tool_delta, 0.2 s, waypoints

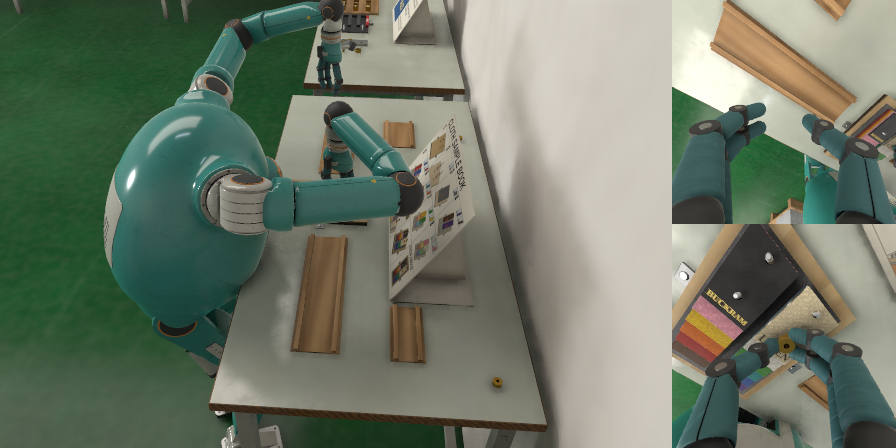R 13 902 1212, 0 100 -1, 72 0 -70, 9, tips 0 -13 145, 12 13 146, -12 12 145. L -8 770 1578, 0 100 0, 44 0 -90, 40, tips 0 29 145, 12 -28 146, -12 -28 146. Base. Camera 1813, 1 64 77, 100 -1 0

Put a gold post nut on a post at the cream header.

R500500500500500500504t500497500i500503500m500503500 L500500500500500500499t500500500i500500500m500500500 B500500500
